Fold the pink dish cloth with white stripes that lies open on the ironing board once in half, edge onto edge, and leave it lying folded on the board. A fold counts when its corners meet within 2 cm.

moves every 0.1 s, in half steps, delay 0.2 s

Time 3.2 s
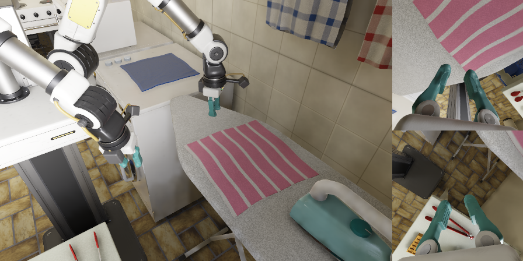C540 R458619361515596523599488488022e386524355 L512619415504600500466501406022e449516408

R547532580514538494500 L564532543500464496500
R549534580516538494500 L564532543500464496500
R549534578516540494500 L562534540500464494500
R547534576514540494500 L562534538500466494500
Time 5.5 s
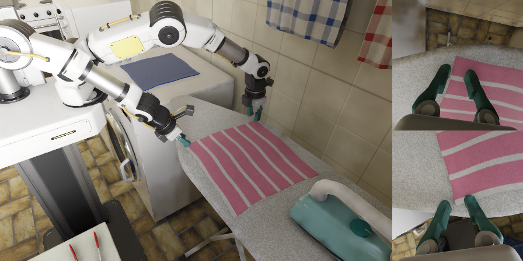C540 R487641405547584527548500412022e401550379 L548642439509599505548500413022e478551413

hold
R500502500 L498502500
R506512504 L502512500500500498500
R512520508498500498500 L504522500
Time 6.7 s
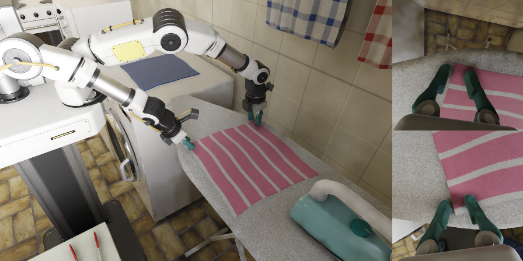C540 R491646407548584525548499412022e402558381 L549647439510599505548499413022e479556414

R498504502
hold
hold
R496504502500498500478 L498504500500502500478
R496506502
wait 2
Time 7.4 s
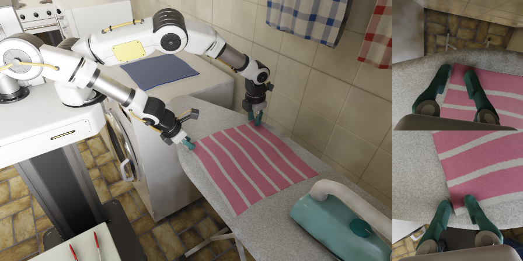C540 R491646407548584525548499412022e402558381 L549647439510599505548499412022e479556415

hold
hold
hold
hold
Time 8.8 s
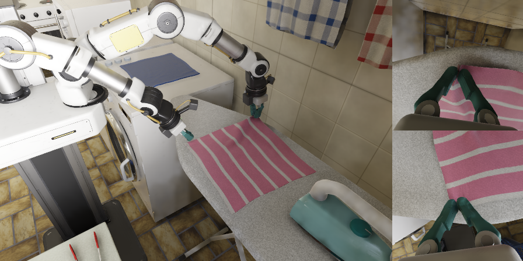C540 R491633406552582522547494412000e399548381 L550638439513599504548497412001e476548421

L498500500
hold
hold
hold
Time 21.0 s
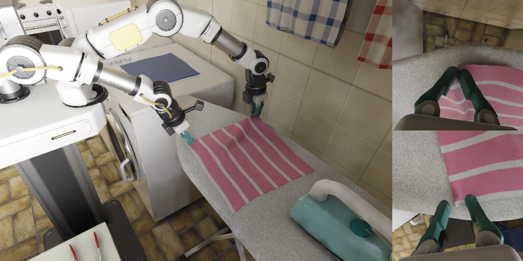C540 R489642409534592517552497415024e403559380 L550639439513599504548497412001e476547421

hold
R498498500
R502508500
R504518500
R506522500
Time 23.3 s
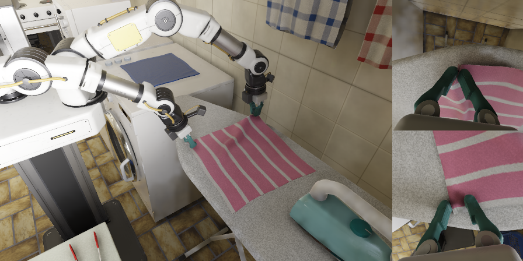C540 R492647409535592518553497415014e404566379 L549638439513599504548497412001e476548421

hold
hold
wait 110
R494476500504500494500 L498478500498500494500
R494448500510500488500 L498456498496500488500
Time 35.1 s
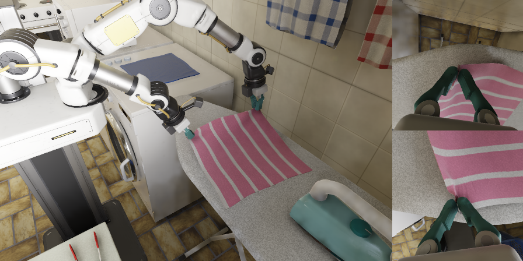C540 R492636409543587524553497415001e403555377 L550629438521598502548491413001e472541422

R498414494512500484500 L500436494494498484500
R498438496512500486500 L500454496496500488500
R498466498508500492500 L500474498498500492500
hold
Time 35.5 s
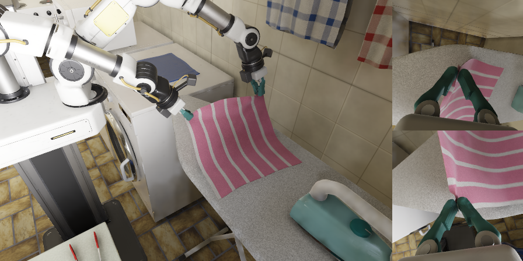C540 R491615407553578533553499415001e397538369 L550614437535594498547481414001e464529423

hold
hold
hold
hold
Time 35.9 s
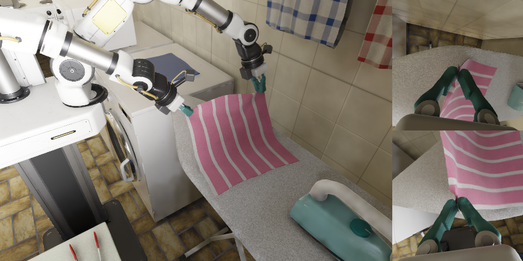C540 R491614407554577534553500415001e397537368 L551613437536593498547480414001e463529423

hold
hold
hold
hold
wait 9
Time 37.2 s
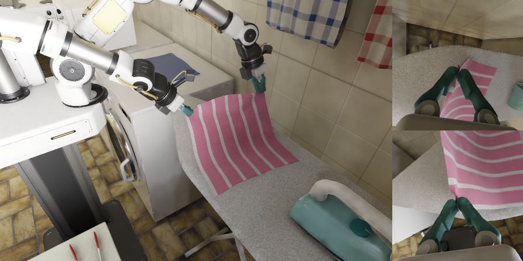C540 R491614407554577534553500415001e397537368 L550613437536593498547480414001e463529423

hold
hold
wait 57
R504500484498502498500 L504500484
R512506464494504496500 L512508466
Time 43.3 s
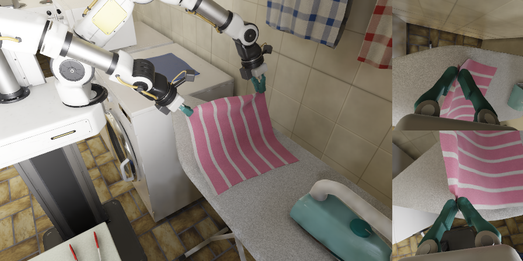C540 R491614407554577534553500415001e397537368 L550613437536593498547480414001e463529423

R525518436490506496500 L522520440500502500500
R533530418488508496500 L531532422
R537542410486508496500 L533542412500504500500
R537548408484510494500 L535550412
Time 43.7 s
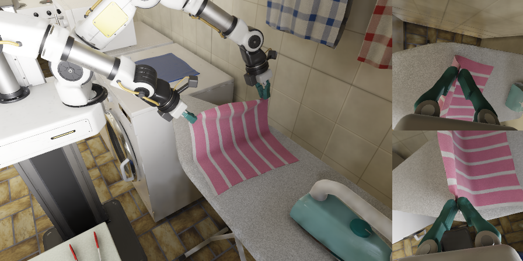C540 R496617396557577527549494413001e399540366 L555617427536593497546480414001e467532418

R535552412484510494500 L533554414498504498500
R533556414484510494500 L531558418
R533560416484510494500 L529560420500502498500
R531562420484510492500 L529560424500502500500
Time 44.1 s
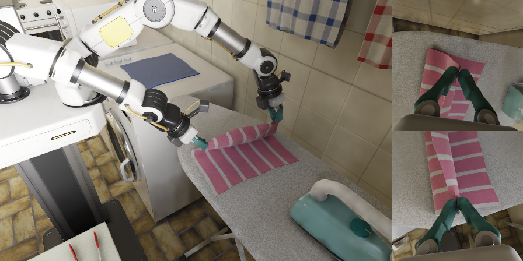C540 R504628378561578515543483412001e404550363 L563629409536593496544479413001e474542410

R527560428486510494500 L527558430500504500500
R522554438488508494500 L522554442
R516540456490506496500 L514540458
R508528472492504496500 L508526472
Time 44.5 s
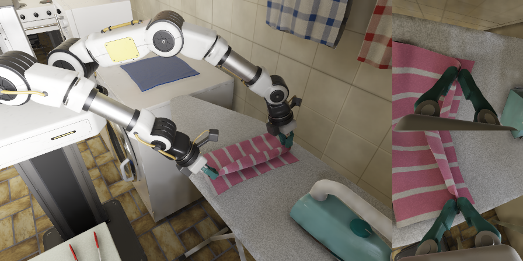C540 R511641363565576504537473411001e407564362 L569641395535594496543480412001e480557402

R502512488 L502510486
R498502496
L496498502
hold
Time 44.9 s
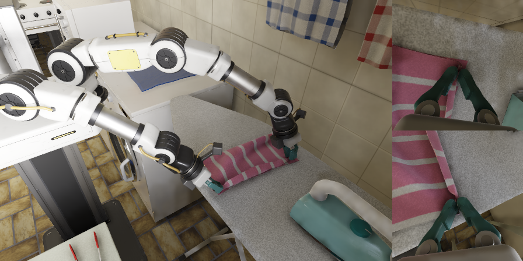C540 R513645360566575501535470411001e408570361 L570645391535593496543480412001e481562400

hold
R496498500500500500519 L496498502500502500518
hold
hold
L496496500
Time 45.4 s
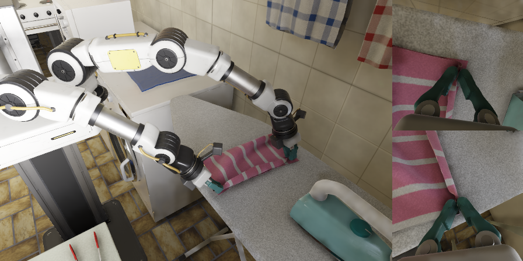C540 R513645359566575501535470411001e408570361 L570645391535593495542480411004e481563401

hold
hold
R494496500 L496494500
R488484500 L494480502
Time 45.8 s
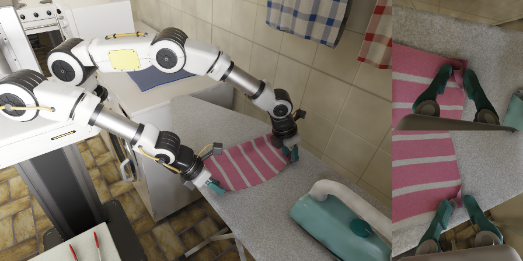C540 R513644359566575500535470411019e408570361 L570645391535593495542480411019e481562400

R482466500 L490462502
R474444500 L484438502
R466432502500500500540 L478424502500500500540
R460426502500500500540 L476416504500500500540
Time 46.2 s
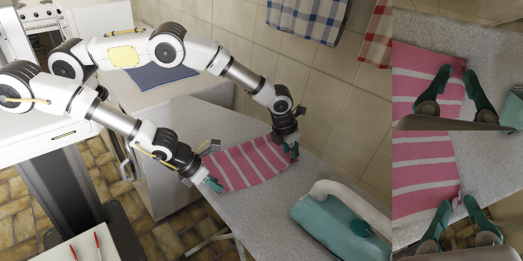C540 R511641359566575500535470411020e407565361 L569641391535593495542480411019e480559401

R458426502500500500540 L476416504500500500540
R458428500500500500540 L476416504500500500540
R460432500500500500540 L478420504500500500540
R468444500500502502528 L482436504500500500521
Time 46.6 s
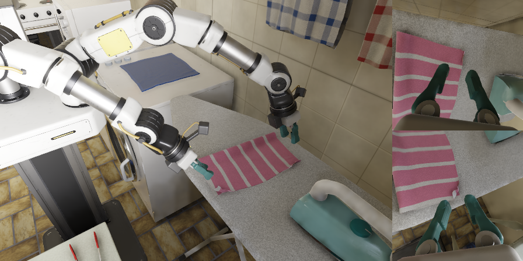C540 R502625359566575500535470411043e401544361 L565623392536593495542479412051e474542401

R476460502 L486456502
R488480502500500500500 L492476502
hold
R498498500
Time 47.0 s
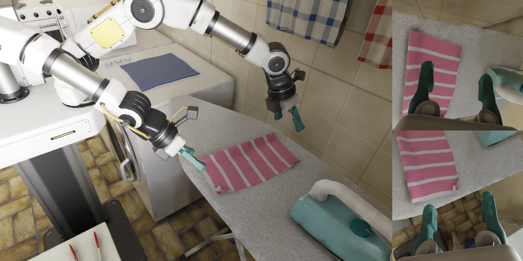C540 R498617360566575500535470411071e397537362 L562613392536593495542479412072e470536401

L496498500
hold
hold
hold
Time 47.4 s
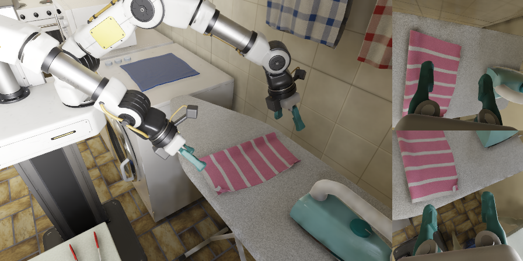C540 R498617359566575500535470411071e396536362 L562613392536593495542479412072e470536401

hold
R504512500506510500460
R512530500514522498460
R522550502518528498460
R530562502518528498500
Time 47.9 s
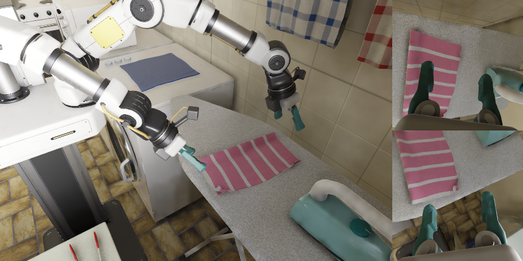C540 R499618360566575499531472409071e397537362 L562613392536593495542479412072e470536401

R534568500518526498477
R534570500518526496500
R534570498518528496500e526600524
R534566498518528496500e520610522
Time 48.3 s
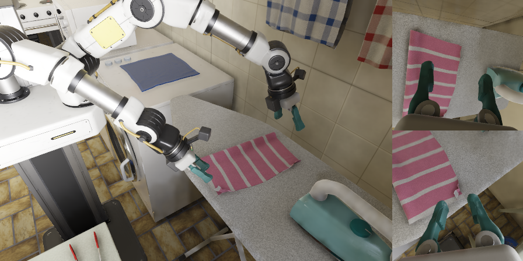C540 R506633360566575496510486401031e404554367 L562613392536593495542479412072e470536401

R526552500518526496500e510598518
R518536500516522496500e504576508
R508516502510514496500
hold
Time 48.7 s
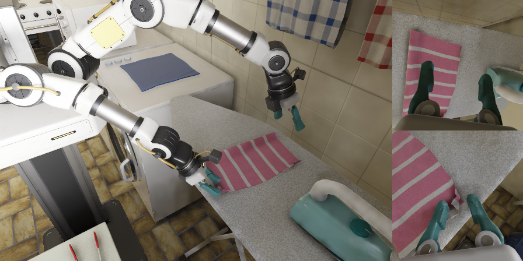C540 R512644359566575494494497400030e407569370 L562613392536593495542479412072e470536401

hold
hold
R494498492
R494498484
R494496476
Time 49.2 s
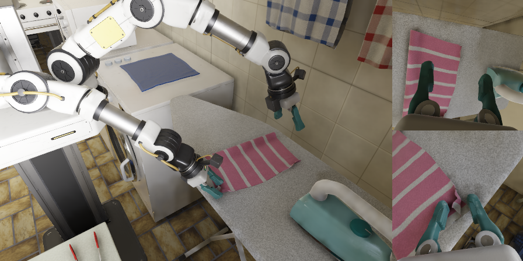C540 R513645360566574493490500401030e407574370 L562613392536593495542479412072e470536401

R494496474
R492498472
R492498472
R492498476
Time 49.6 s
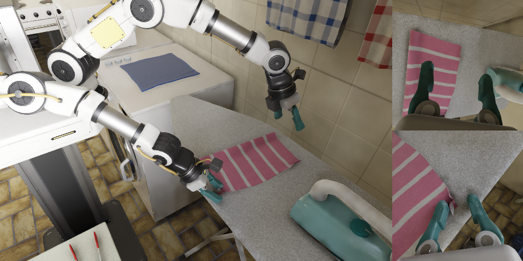C540 R513645355567574493490500401030e407573368 L562613392536593495542479412072e470536401

R492496480
R490486490
R484470494
R476454500
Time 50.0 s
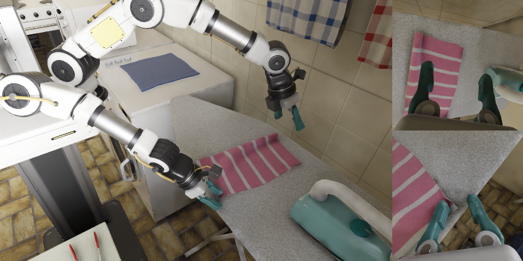C540 R512645350567574493490500401030e408570365 L562613392536593495542479412072e470536401

R468444502498500500540
R462440506500500500540
R460440506500500500540
R458442506500500500540
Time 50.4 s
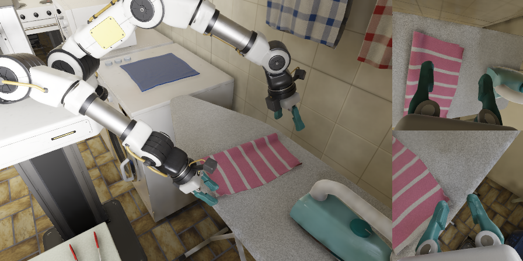C540 R507636350567574493490499401030e405555365 L562613392536593495542479412072e470536401

R458444506500500502536
R466454506
R476468504
R486484502
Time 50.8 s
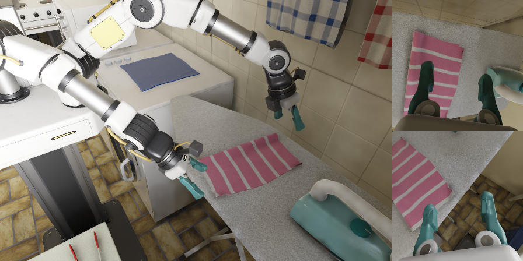C540 R501626351567574493490500401070e401544366 L562613392536593495542480412072e470536401

hold
R496498500
hold
hold
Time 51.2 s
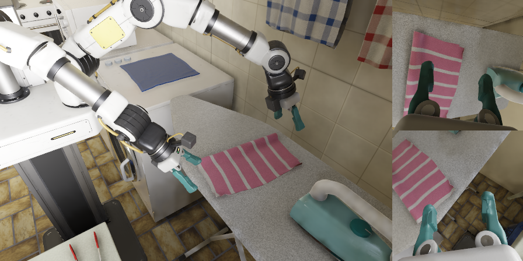C540 R498622351566574493490500401072e398540366 L562613392536593495542479412072e470536401

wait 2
L500522498500498502460
L504550494500498502460
L508578492500498504460
L510590492500498504500
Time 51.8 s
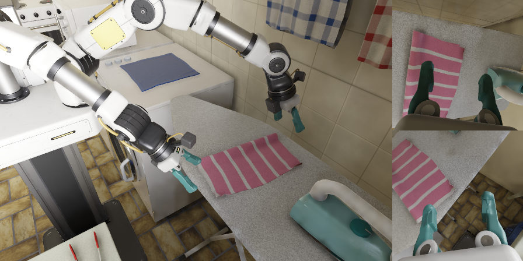C540 R498622351566574493490500401072e398540367 L562616392535594496543480412072e471537401

L510598492500498504500
L506596492500498502460
L502578494500498502468
L500556498
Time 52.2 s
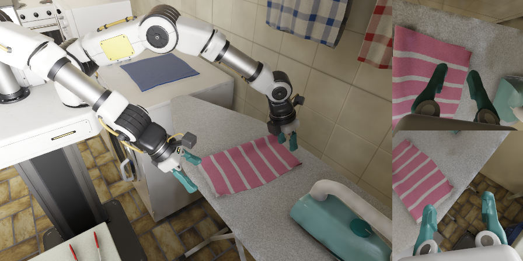C540 R498622351566574493490500401072e398540367 L565635390532595496545482412032e477549399

L498528500
hold
hold
L496496500
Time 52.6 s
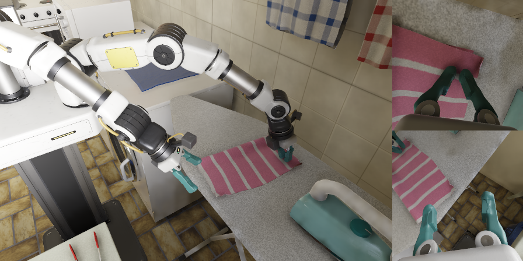C540 R498622351566574493490500401072e398540367 L566645390531595496545482413000e480559399

hold
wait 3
L498498502500500502500
L498500500
L498500500
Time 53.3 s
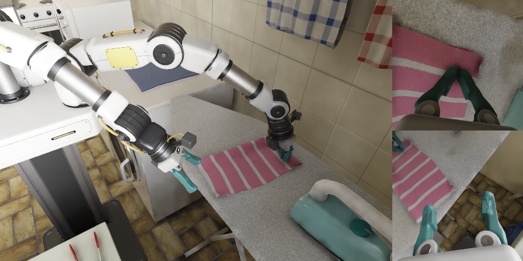C540 R498622351566575493490500401072e398540367 L566645390531595496545482413000e480560399

L496500500
hold
L496500504
L496500508
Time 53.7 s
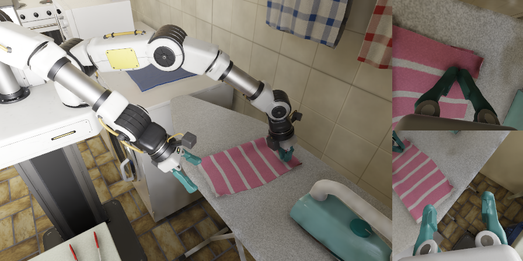C540 R498622351566575493490500401072e398540367 L566646389530595496545482413000e480560399

L496500512
L496498514
L494498516
L494500516
